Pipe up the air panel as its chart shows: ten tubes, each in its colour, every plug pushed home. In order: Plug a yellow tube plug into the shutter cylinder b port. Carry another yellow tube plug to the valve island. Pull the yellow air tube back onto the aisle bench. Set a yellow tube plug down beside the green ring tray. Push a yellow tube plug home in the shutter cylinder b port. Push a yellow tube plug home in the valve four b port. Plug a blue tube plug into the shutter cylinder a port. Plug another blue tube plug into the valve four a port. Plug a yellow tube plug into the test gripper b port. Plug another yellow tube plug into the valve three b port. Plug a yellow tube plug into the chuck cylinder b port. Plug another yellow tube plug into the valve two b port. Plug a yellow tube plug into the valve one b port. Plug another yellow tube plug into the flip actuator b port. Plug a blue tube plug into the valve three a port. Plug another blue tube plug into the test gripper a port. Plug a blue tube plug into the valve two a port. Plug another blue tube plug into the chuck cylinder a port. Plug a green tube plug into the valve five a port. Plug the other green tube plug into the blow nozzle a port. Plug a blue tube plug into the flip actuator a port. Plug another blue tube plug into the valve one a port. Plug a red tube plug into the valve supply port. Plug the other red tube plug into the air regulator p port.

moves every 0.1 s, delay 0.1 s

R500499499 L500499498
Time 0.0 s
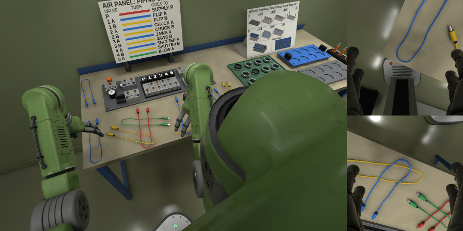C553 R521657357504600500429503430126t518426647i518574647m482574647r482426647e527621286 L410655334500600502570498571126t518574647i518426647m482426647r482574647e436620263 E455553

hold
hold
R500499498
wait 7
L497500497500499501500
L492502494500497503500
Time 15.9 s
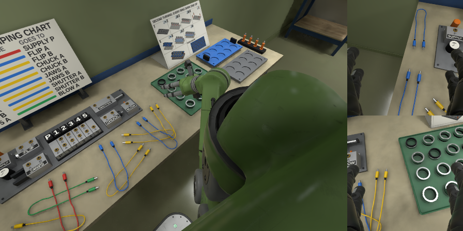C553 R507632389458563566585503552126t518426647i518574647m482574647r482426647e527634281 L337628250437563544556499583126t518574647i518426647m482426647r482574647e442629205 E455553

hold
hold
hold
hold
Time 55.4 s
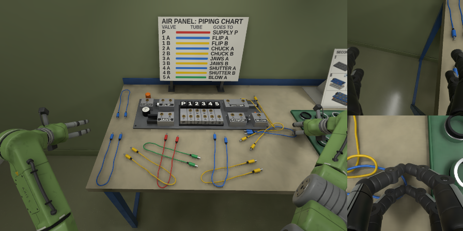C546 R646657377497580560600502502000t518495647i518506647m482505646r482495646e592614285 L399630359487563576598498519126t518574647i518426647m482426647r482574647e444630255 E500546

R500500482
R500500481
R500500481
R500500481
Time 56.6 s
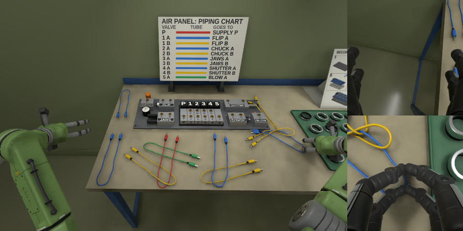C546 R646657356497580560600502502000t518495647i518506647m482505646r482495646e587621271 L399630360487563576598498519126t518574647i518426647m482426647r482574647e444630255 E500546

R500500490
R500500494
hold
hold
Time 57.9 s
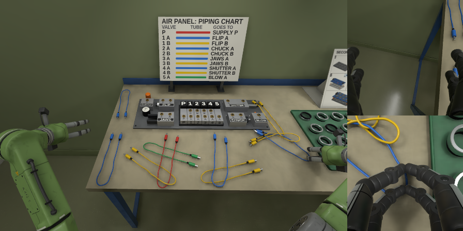C546 R645657345497580560600502502000t518495647i518506647m482505646r482495647e583623265 L399630360487563576598498519126t518574647i518426647m482426647r482574647e444630255 E500546

R500500479
R500500479
R500500479
R502500479
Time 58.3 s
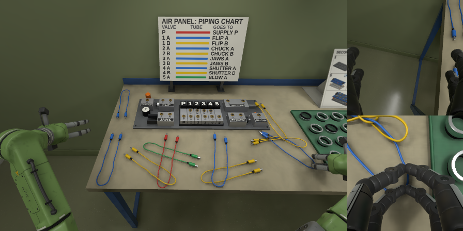C546 R645657336497580560600502502000t518495647i518506647m482505646r482495647e581624260 L399630360487563576598498519126t518574647i518426647m482426647r482574647e444630255 E500546

R503500479
R505500479
R506500481
R505500485
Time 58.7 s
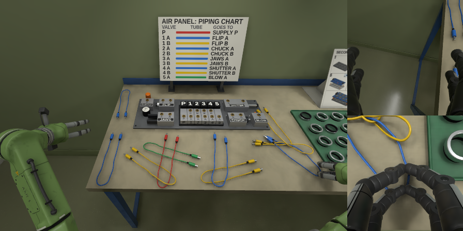C546 R646657328497580560600503502000t518495647i518506647m482505646r482495647e580624257 L399630360487563576598498519126t518574647i518426647m482426647r482574647e444630255 E500546

R504500489
R502500494
R501500497
hold
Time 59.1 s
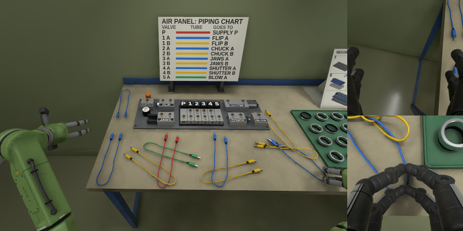C546 R648657324497580560600503502000t518495647i518506647m482505646r482495647e580624256 L399630360487563576598498519126t518574647i518426647m482426647r482574647e444630256 E500546

Re502514501
hold
hold
Rr500514493
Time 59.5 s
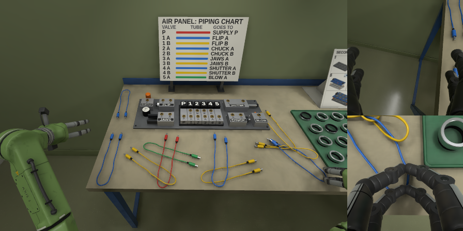C546 R648657323497580560600503502000t518495647i518506647m482505646r482495647e580626256 L399630360487563576598498519126t518574647i518426647m482426647r482574647e444630255 E500546

hold
hold
R504500498500501500500
R509500497500502500500
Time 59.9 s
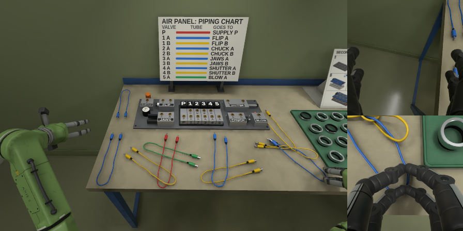C546 R648657323497580560600503502000t518495647i518506647m482505646r482495647e580626256 L399630360487563576598498519126t518574647i518426647m482426647r482574647e444630256 E500546

R515500495500503500500
R518500494500503500500
R520500494500504500500
R521499495500504499500
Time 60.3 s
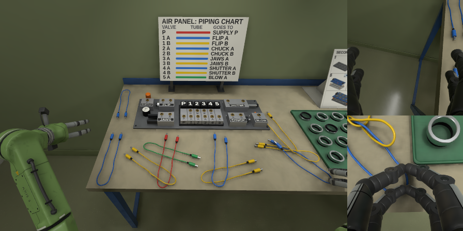C546 R653657322498580559600503499000t518495647i518506647m482505646r482495646e584625256 L399630360487563576598498519126t518574647i518426647m482426647r482574647e444630256 E500546

R521499497500504499500
R521500498500504499500
R520500499500504500500
R520500499500504500500
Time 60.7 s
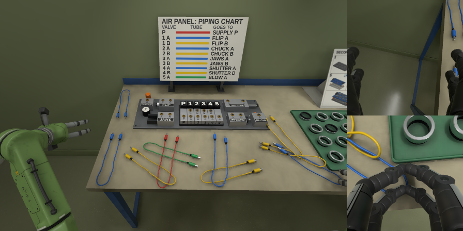C546 R662657321502581559600503493000t518495647i518506647m482505646r482495646e589623257 L399630360487563576598498519126t518574647i518426647m482426647r482574647e443630256 E500546

R521500499501504499500
R521500499501504499500
R521500500500504499500
R520500500500503499500
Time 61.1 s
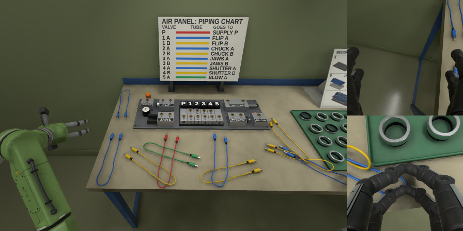C546 R671657321505580559599503488000t518495647i518506647m482505646r482495646e595621258 L399630360487563576598498519126t518574647i518426647m482426647r482574647e444630256 E500546

R520500500500503499500
R518500500500504500500
R514500500
R510500500500502499500
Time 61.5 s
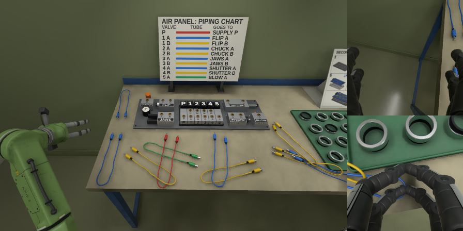C546 R680657321508581559599503483000t518495647i518506647m482505646r482495646e601618260 L399630360487563576598498519126t518574647i518426647m482426647r482574647e444630256 E500546

R506500499
hold
hold
hold
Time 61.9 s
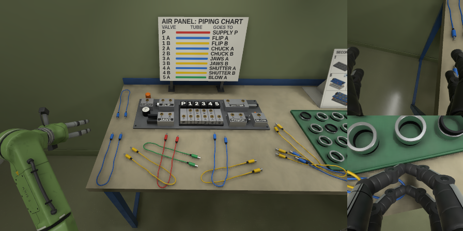C546 R683657321509581558598503481000t518495647i518506647m482505646r482495646e603617260 L399630360487563576598498519126t518574647i518426647m482426647r482574647e443630256 E500546

hold
hold
hold
R498493500501500500500t500508496i500487494m500489494r500511494
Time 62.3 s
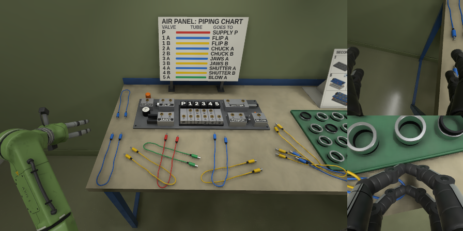C546 R683657321509581558598502481000t518495647i518506647m482505646r482495646e603617260 L399630360487563576598498519126t518574647i518426647m482426647r482574647e444630255 E500546

R496484501502500500500t500504498i500492496m500494497r500506497
R494473503504499499500t500494500i500504499m500505500r500495500
R489468504505498499500t500486500i500513500m500514500r500486500
R483469508506497499500i500512500
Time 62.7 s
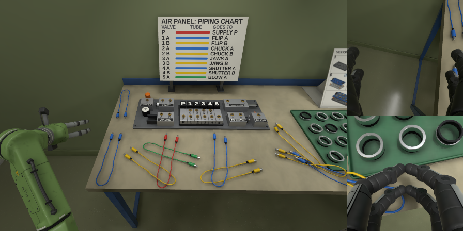C546 R681650322509578561598503482000t518492646i518508646m482507646r482493646e601615260 L399629360486563576598498519126t518574647i518426647m482426647r482574647e443630255 E500546

R478473512507496499500
R473481516507495499500
R470488518506494499500
R468493518505494500500
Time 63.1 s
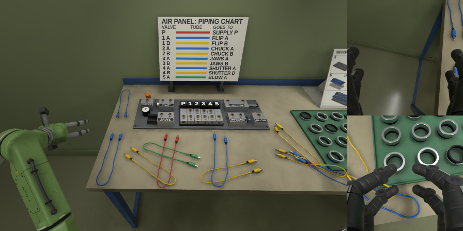C546 R671640328507572569599502488021t518481647i518518647m482519646r482481646e597616259 L399630360486563576598498519126t518574647i518426647m482426647r482574647e443630255 E500546

R467494518504494500500
R467495519504494500500
R467495520504494500500
R468496520504495500500
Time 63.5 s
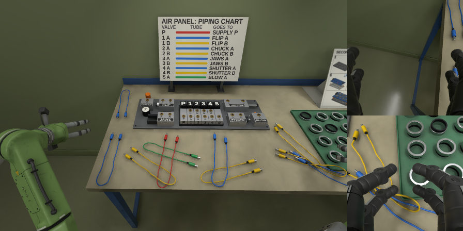C546 R658638337502568573600502496022t518481647i518519647m482519646r482481646e589619260 L399630360486563576598498519126t518574647i518426647m482426647r482574647e443630255 E500546

R469496521504495500500
R469498522504495501500
R470497523504496501500
R471497523504497500500
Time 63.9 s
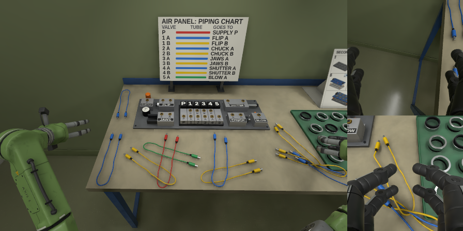C546 R645637346497564576600502503022t518481647i518519647m482519646r482481646e583621261 L399630360486563576598498519126t518574647i518426647m482426647r482574647e444630255 E500546

R472498525505497500500
R474501527506498500500
R477504529506499501500
R480508530507499501500
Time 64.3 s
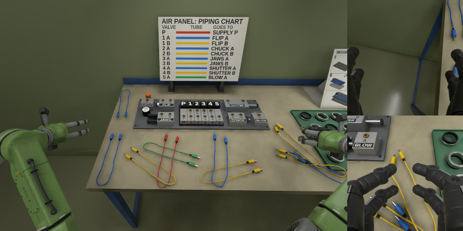C546 R633636358494559580600502506022t518481647i518519647m482519646r482481646e578624262 L399630360486563576598498519126t518574647i518426647m482426647r482574647e444630255 E500546

R483513529507500500500
R486515527507500500500
R489515524506500500500
R492513519505500500500
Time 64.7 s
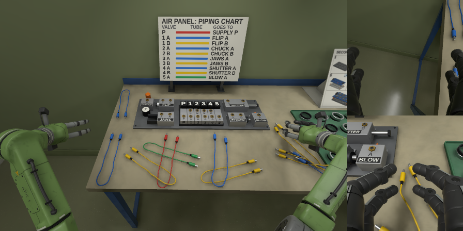C546 R627641370493552585600502507022t518481647i518519647m482519646r482481646e575627265 L399630360487563576598498519126t518574647i518426647m482426647r482574647e444630255 E500546

R494510513504500500500
R497505506
hold
hold
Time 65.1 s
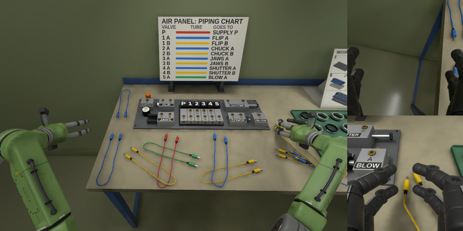C546 R625645375493548587600502507022t518481647i518519647m482519646r482481646e574630266 L399630360487563576598498519126t518574647i518426647m482426647r482574647e444630255 E500546

R500499499
hold
R499499499 B500499500
R497499498 B501498500
R495499498 B501495500
R493500497 B502493500
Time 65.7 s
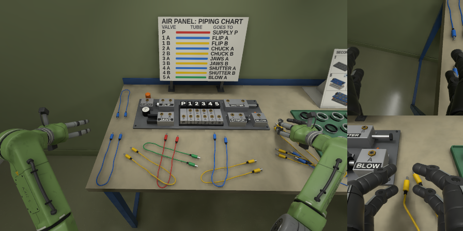C546 R624645375493548587600502507022t518481647i518519647m482519646r482481646e574630266 L399630360487563576598498519126t518574647i518426647m482426647r482574647e444630255 E500546

R492500497 B502492500
R491500496 B503490500
R489499497 B503489500
R487499496 B503487500
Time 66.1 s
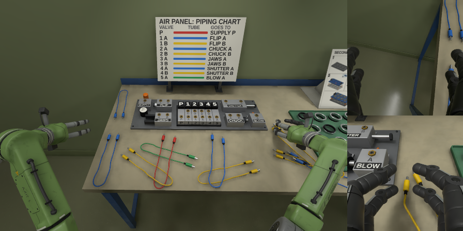C546 R621645374494548587600502506022t518481647i518519647m482519646r482481646e571630264 L399630360487563576598498519126t518574647i518426647m482426647r482574647e444630255 E500546

R486500496 B503486500
R486500495 B504485500
R486499495 B504485500
R484499495 B504484500
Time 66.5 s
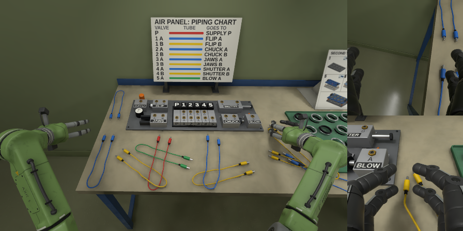C546 R616645373494548587600501506022t518481647i518519647m482519646r482481646e568632261 L399630360487563576598498519126t518574647i518426647m482426647r482574647e444630255 E500546

R483500495 B504484500
R484499495 B505484500
R484499495 B505484500
R485499495 B504484500
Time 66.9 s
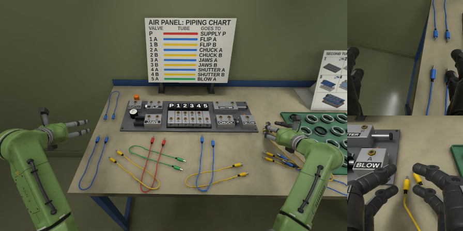C546 R609645371494548587600502506022t518481647i518519647m482519646r482481646e563633258 L399630360487563576598498519126t518574647i518426647m482426647r482574647e444630255 E500546

R486500495 B504485500
R486499495 B504486500
R486499496 B503487500
R488500497 B503488500
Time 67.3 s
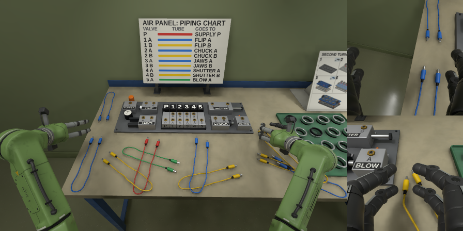C546 R602645369494548587600502506022t518481647i518519647m482519646r482481646e559633254 L399630360486563576598498519126t518574647i518426647m482426647r482574647e443630255 E500546

R490499497 B503490500
R491499497 B502492500
R493499497 B501493500
R495499497 B501495500
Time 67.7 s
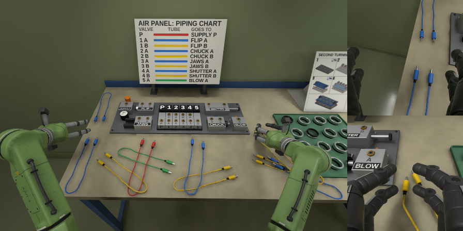C546 R598645368493548587600502507022t518481647i518519647m482519646r482481646e557634251 L399630360486563576598498519126t518574647i518426647m482426647r482574647e444630255 E500546

R497499498 B501497500
hold
hold
R499500499
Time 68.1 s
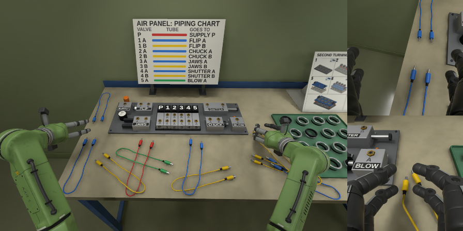C546 R597645368493548587600502507022t518481647i518519647m482519646r482481646e557634251 L399630360486563576598498519126t518574647i518426647m482426647r482574647e443630255 E500546

hold
hold
hold
R500502500501502500500
R499504502502504500500
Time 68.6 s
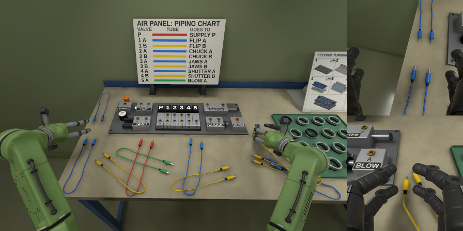C546 R597645368493548587600502507022t518481647i518519647m482519646r482481646e557634251 L399630360487563576598498519126t518574647i518426647m482426647r482574647e444630255 E500546

R498507504503505500500
R499508504504506500500
R499510503504505500500
R499509503503504500500
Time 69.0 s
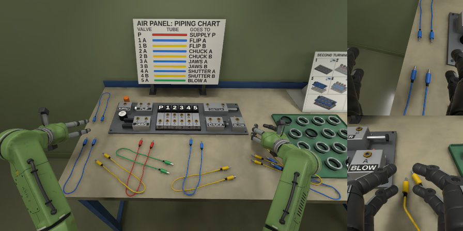C546 R597648370499545589600502500022t518481647i518519647m482519646r482481646e555635249 L399630360487563576598498519126t518574647i518426647m482426647r482574647e444630255 E500546

R500509503502503500500
R500509503502502500500
R500509503
R500509502500501500500
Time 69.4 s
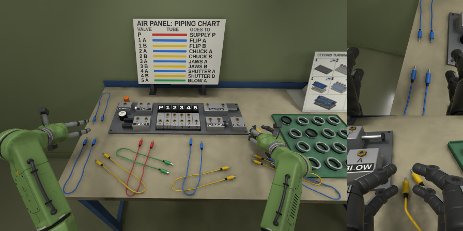C546 R597652372503542591600502496022t518481647i518519647m482519646r482481646e554637248 L399630360487563576598498519126t518574647i518426647m482426647r482574647e444630255 E500546

R501507502
R501505501
hold
hold
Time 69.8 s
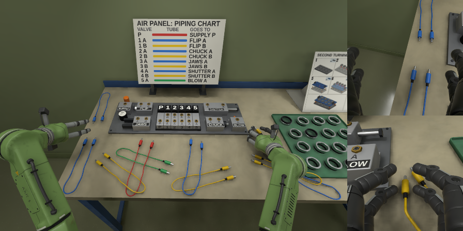C546 R597655373504542591600502495022t518481647i518519647m482519646r482481646e554637249 L399630360487563576598498519126t518574647i518426647m482426647r482574647e444630255 E500546

hold
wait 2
R501500498
hold
R500500499
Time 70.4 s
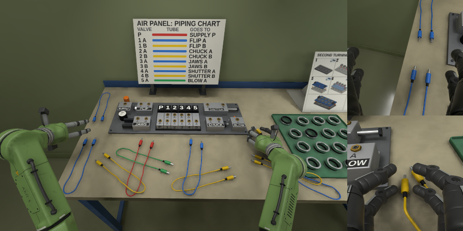C546 R597655372504542591600502495022t518481647i518519647m482519646r482481646e554638249 L399630360487563576598498519126t518574647i518426647m482426647r482574647e444630255 E500546

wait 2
R500500500
R499500500t500503500i500497500m500498500r500502500
R499500500t500505500i500495500m500496500r500504500
Rt500505500i500495500r500504500
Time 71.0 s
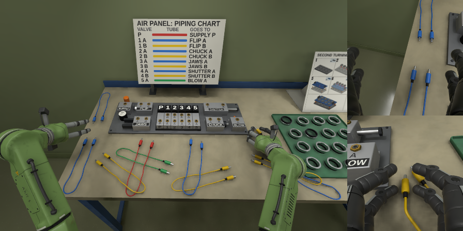C546 R597656373504542591600502495019t518483647i518517647m482518646r482482646e554638249 L399630360487563576598498519126t518574647i518426647m482426647r482574647e444630255 E500546

Rt500504500i500495500m500496500r500504500
Rt500503500i500497500m500496500r500504500
Rt500503499i500496499m500496499r500504499
Rt500501500i500499500m500499500r500501500
